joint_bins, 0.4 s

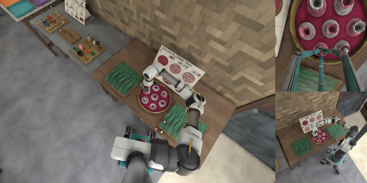R joints 67 20 -74 84 -113 95 94, 521 17 46, 0 0 -100, -82 57 0, 13, tips 0 -11 201, 11 7 200, -12 7 201. Torso joints 376. Base. Camera 55 6 1077, 38 8 -92, 20 -98 0

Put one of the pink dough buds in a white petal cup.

129 128 129 129 129 130 129 25 128 122 129 132 131 129 124 131 129 128 128 128 128
